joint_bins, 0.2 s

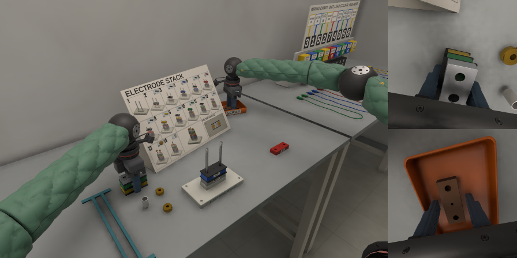R joints 102 6 -110 46 -68 85 -53, 1029 19 22, 0 0 -100, 100 1 0, 44. L joints 129 82 -126 118 96 -91 147, 607 527 12, 0 0 -100, -93 -38 0, 38. Torso joints 477. Camera -14 489 561, 83 -22 -51, -26 -96 -2

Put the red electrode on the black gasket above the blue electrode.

134 126 124 125 135 131 125 102 128 128 128 128 128 128 128 64 128
